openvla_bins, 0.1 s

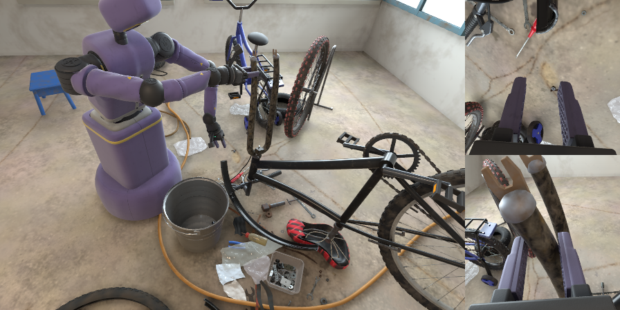R 77 -317 982, 84 -26 48, 53 63 -57, 29. L -61 -50 1353, 28 69 67, -93 1 38, 30. Camera 1158, 3 -73 -68

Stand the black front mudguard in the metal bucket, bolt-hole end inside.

128 128 127 128 129 129 0 128 134 122 124 119 126 111
